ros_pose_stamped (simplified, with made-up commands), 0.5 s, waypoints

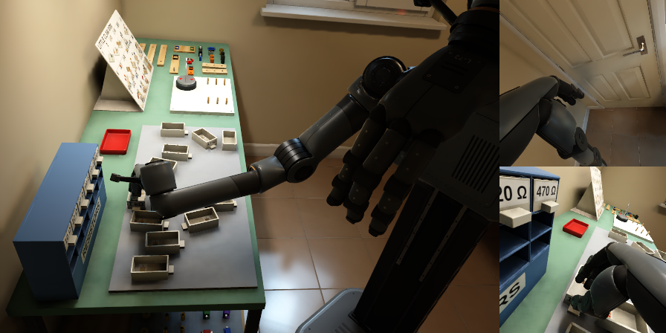R 574 -587 67, 21 -28 -94, -57 -81 11, 19, tips 16 29 123, 25 65 125, 6 65 124, -13 40 67. L 603 60 581, 0 0 -100, -100 0 0, 96, tips 17 13 122, 29 -106 123, 6 -107 125, -18 -107 121. Camera 923 182 812, -57 -55 -61, -75 65 11
right_pose: {position: {x: 0.5743, y: -0.5869, z: 0.0668}, orientation: {x: 0.941, y: -0.288, z: 0.146, w: 0.106}}
right_gripper: {position: 0.0192}
right_thumb: {thumb_x: 0.0163, thumb_y: 0.0291, thumb_z: 0.1233}
right_index: {index_x: 0.0251, index_y: 0.0650, index_z: 0.1248}
right_middle: {middle_x: 0.0056, middle_y: 0.0647, middle_z: 0.1244}
right_ring: {ring_x: -0.0131, ring_y: 0.0403, ring_z: 0.0668}
left_pose: {position: {x: 0.6033, y: 0.0597, z: 0.5808}, orientation: {x: 0.707, y: -0.707, z: 0.000, w: 0.000}}
left_gripper: {position: 0.0960}
left_thumb: {thumb_x: 0.0169, thumb_y: 0.0127, thumb_z: 0.1220}
left_index: {index_x: 0.0291, index_y: -0.1060, index_z: 0.1235}
left_middle: {middle_x: 0.0056, middle_y: -0.1069, middle_z: 0.1246}
left_ring: {ring_x: -0.0180, ring_y: -0.1070, ring_z: 0.1210}

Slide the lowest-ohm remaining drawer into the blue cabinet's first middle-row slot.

right_pose: {position: {x: 0.5745, y: -0.5860, z: 0.0501}, orientation: {x: 0.940, y: -0.290, z: 0.147, w: 0.107}}
right_gripper: {position: 0.0100}
right_thumb: {thumb_x: 0.0173, thumb_y: 0.0331, thumb_z: 0.1233}
right_index: {index_x: 0.0242, index_y: 0.0591, index_z: 0.1248}
right_middle: {middle_x: 0.0056, middle_y: 0.0597, middle_z: 0.1244}
right_ring: {ring_x: -0.0133, ring_y: 0.0402, ring_z: 0.0664}
left_pose: {position: {x: 0.6031, y: 0.0597, z: 0.5809}, orientation: {x: 0.707, y: -0.707, z: 0.000, w: 0.000}}
